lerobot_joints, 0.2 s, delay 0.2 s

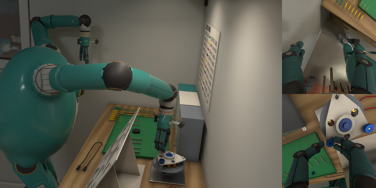R joints 103 85 -105 103 -78 67 -11, 452 -375 102, 0 0 -100, -71 -71 0, 22, tips 0 -20 145, 12 19 146, -12 19 146. L joints 85 123 -49 132 -56 96 -53, 253 376 298, 0 0 -100, 0 -100 0, 126, tips 0 75 145, 12 -74 147, -12 -74 147. Torso joints 470. Base. Camera -51 -1385 691, 34 89 -31, 94 -34 7
{"right_j1.pos": 103.4, "right_j2.pos": 85.2, "right_j3.pos": -105.2, "right_j4.pos": 102.6, "right_j5.pos": -77.9, "right_j6.pos": 67.2, "right_j7.pos": -11.4, "right_grip.pos": 18, "right_thumb_x.pos": 0.0, "right_thumb_y.pos": -20.4, "right_thumb_z.pos": 145.0, "right_index_x.pos": 11.5, "right_index_y.pos": 19.0, "right_index_z.pos": 146.1, "right_middle_x.pos": -11.5, "right_middle_y.pos": 19.4, "right_middle_z.pos": 146.2, "left_j1.pos": 85.0, "left_j2.pos": 122.7, "left_j3.pos": -49.3, "left_j4.pos": 132.1, "left_j5.pos": -55.6, "left_j6.pos": 95.5, "left_j7.pos": -53.1, "left_grip.pos": 100, "left_thumb_x.pos": 0.0, "left_thumb_y.pos": 75.1, "left_thumb_z.pos": 145.4, "left_index_x.pos": 11.5, "left_index_y.pos": -74.0, "left_index_z.pos": 146.6, "left_middle_x.pos": -11.5, "left_middle_y.pos": -74.0, "left_middle_z.pos": 146.6, "t1.pos": 470.3, "forward.pos": 0.0, "left.pos": 0.0, "turn_left.pos": 0.0}

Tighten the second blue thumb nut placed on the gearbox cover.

{"right_j1.pos": 101.4, "right_j2.pos": 85.6, "right_j3.pos": -102.6, "right_j4.pos": 103.1, "right_j5.pos": -78.9, "right_j6.pos": 68.2, "right_j7.pos": -65.8, "right_grip.pos": 18, "right_thumb_x.pos": 0.0, "right_thumb_y.pos": -19.8, "right_thumb_z.pos": 145.2, "right_index_x.pos": 11.5, "right_index_y.pos": 19.2, "right_index_z.pos": 146.1, "right_middle_x.pos": -11.5, "right_middle_y.pos": 19.6, "right_middle_z.pos": 146.2, "left_j1.pos": 85.0, "left_j2.pos": 122.7, "left_j3.pos": -49.3, "left_j4.pos": 132.1, "left_j5.pos": -55.6, "left_j6.pos": 95.5, "left_j7.pos": -53.1, "left_grip.pos": 100, "left_thumb_x.pos": 0.0, "left_thumb_y.pos": 75.1, "left_thumb_z.pos": 145.4, "left_index_x.pos": 11.5, "left_index_y.pos": -74.0, "left_index_z.pos": 146.6, "left_middle_x.pos": -11.5, "left_middle_y.pos": -74.0, "left_middle_z.pos": 146.6, "t1.pos": 470.2, "forward.pos": -0.1, "left.pos": -0.1, "turn_left.pos": 0.0}
